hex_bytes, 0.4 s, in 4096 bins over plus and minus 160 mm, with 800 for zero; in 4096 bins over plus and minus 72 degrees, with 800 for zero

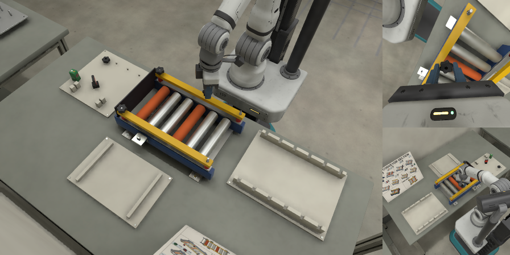R 73 739 633, 0 100 0, 6 0 -100, 33. Base. Camera 1722, 2 84 55, 100 -2 0

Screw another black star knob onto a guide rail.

B9BA4A803803803437CA6800800800
